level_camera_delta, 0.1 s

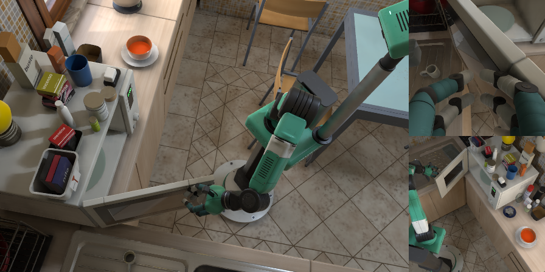R 54 1075 315, -74 65 17, 23 0 97, 7, tips 18 -11 147, 18 11 146, -18 12 146, -18 -11 147. Camera 1368, 9 88 46, 100 -10 0

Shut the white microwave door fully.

R488502551501501501501t500500500i500500501m500499500r500500500
